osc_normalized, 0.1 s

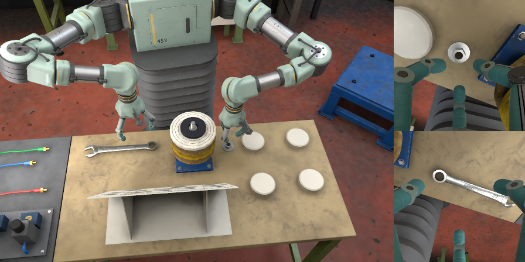R 341 -190 972, 2 -1 -100, -27 -96 1, 100, tips 0 -58 147, 50 29 146, -50 29 146. L 384 153 891, 0 0 -100, 78 -63 1, 42, tips 0 29 146, 25 -15 147, -25 -14 146. Base. Camera 1101 -131 1936, -58 13 -80, 21 98 0

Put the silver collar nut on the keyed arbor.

[-0.011, -0.047, -0.057, -0.002, -0.001, 0.229, -0.42, 0.000, 0.000, 0.000, 0.000, 0.000, 0.000, 0.000, 0.000, 0.000, 0.000, 0.000, 0.000, 0.000, 0.000, 0.000, 0.41, 0.000, 0.000, 0.000, 0.000, 0.000, 0.000, 0.000, 0.000, 0.000, 0.000, 0.000, 0.000]
